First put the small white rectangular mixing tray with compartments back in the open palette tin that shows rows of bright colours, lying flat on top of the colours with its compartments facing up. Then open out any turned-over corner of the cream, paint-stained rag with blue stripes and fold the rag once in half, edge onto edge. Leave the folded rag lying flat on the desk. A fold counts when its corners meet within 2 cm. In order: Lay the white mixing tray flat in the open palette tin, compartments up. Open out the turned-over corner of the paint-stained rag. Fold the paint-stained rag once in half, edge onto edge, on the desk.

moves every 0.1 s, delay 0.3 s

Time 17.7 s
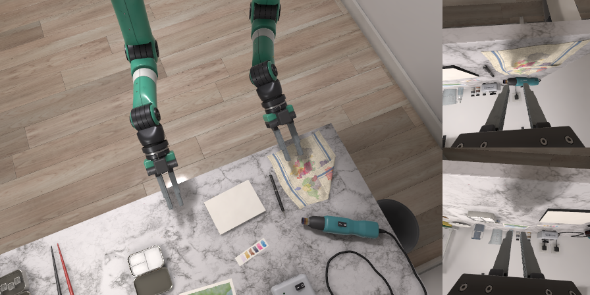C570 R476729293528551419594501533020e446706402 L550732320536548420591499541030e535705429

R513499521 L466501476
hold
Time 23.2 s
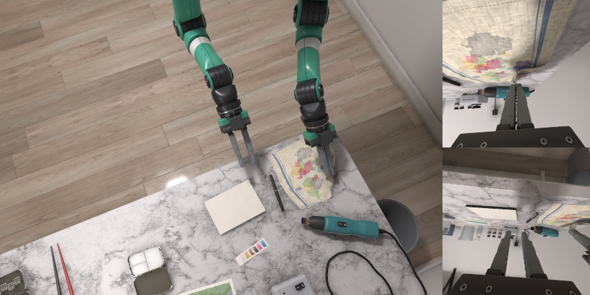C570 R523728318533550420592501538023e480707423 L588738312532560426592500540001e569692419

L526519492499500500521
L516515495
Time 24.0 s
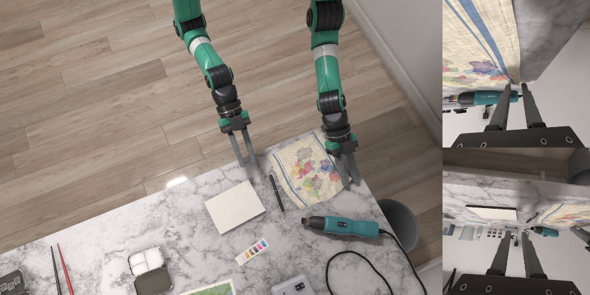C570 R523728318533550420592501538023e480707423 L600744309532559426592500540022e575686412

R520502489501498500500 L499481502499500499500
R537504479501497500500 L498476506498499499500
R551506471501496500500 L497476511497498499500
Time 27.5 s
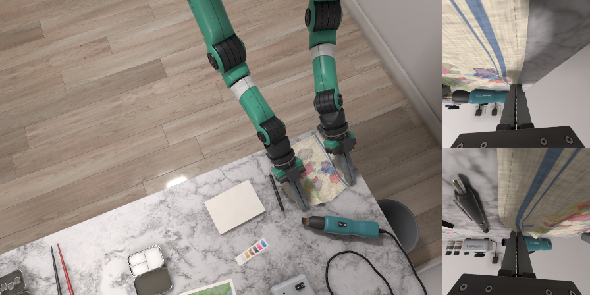C570 R565745291542557429588493547002e507687383 L601745311535556425588507547002e575688414

R501426506485501497500 L504427508489499490500
R501421507485501496500 L505422509488499490500
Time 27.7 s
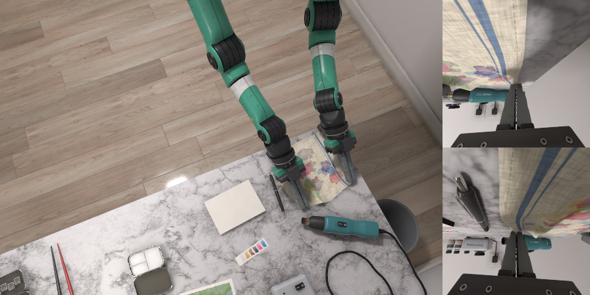C570 R565742292542555428588494547002e506691386 L601742311537555425588506547001e574691417

R501420507486500495500 L505420509488499491500
R502421506487500495500 L506421508489500492500
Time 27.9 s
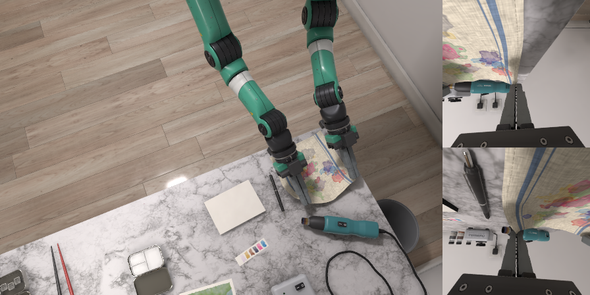C570 R565732293543549424588497547002e504694391 L601732312539549422588503547001e573694421

R502427505490500496500 L505427507491500494500
R501438506493500497500 L504438507493500495500
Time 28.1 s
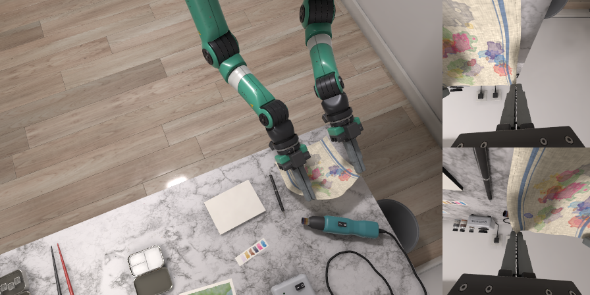C570 R565718294543541420588499547002e503696393 L602717314542541419588501547001e573696424

R497464511 L499464512
R492491518 L494491519
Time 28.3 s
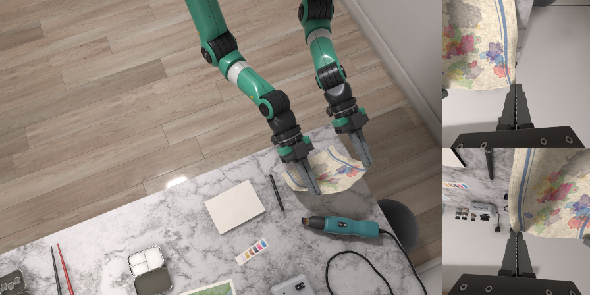C570 R566706295544535417588500547002e503696394 L603706315543535417588501547001e573697426

R487515526 L487514527
R483525532 L484525532500499500500
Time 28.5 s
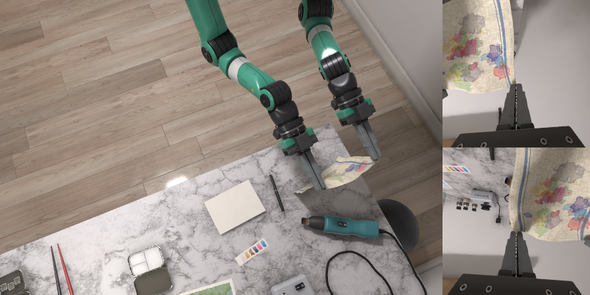C570 R566697296545532416588500547002e503696394 L603698316544532416589500547001e573697426

R482529534 L482529534
R481530535 L481530535
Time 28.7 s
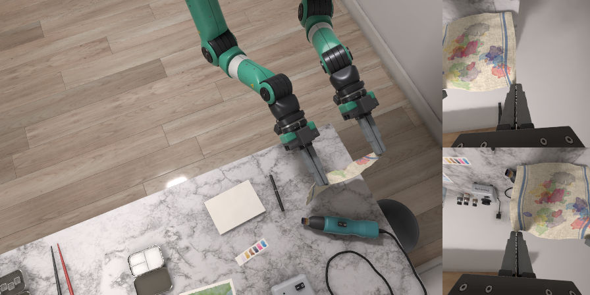C570 R564698299545532416588500547002e501698397 L602698320544531416588500547001e572699429

R481531535500500501500 L481531535
R482532535501500501500 L482532535501500501500
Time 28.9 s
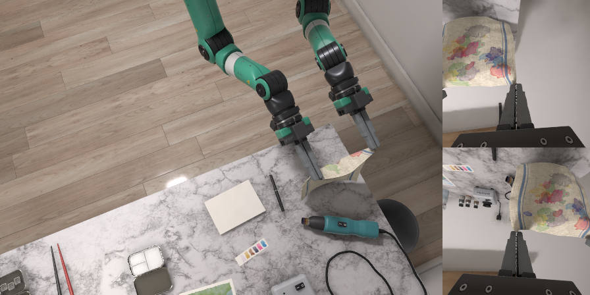C570 R561703305545531416588500547002e498701402 L599703325545531416588500547001e571701434

R482534534 L482533534
R483535532502500501500 L484535532502500501500
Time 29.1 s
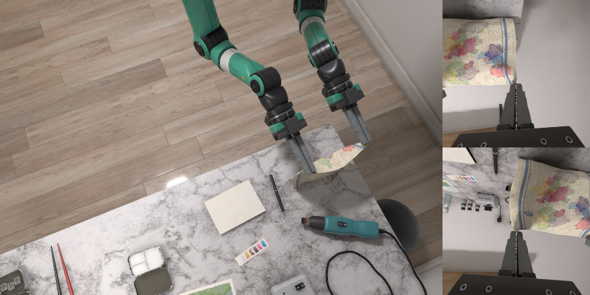C570 R559706309545531416588500547002e494704408 L597706329545531416588500547001e570703440

R485535529 L485536529
R487534525502500501500 L487534524502500501500
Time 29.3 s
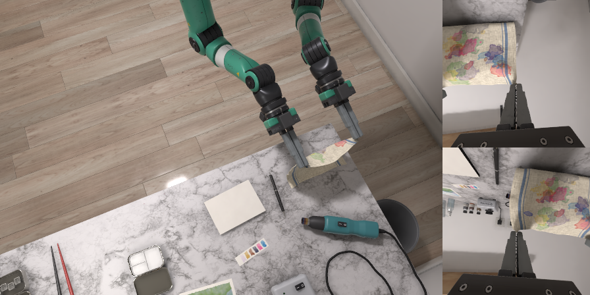C570 R556712315545532416588500547002e490705413 L594712335545532416588500547001e570705446

R491525517 L491525516
R495515509 L495514509
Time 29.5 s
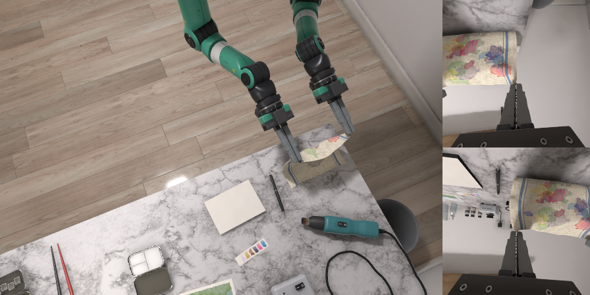C570 R553718320545533417588500547002e486706417 L591717340545533417588500547001e570706451

hold
hold
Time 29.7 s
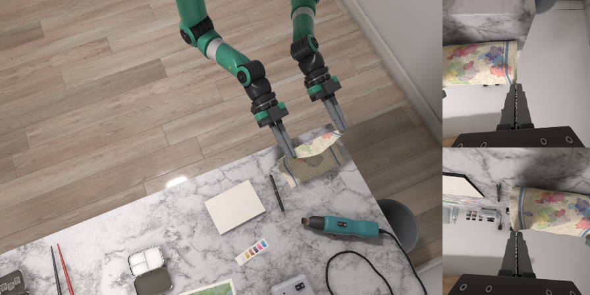C570 R552721323544534417588500547002e484707420 L590721343544534417588500547001e570707454

hold
hold
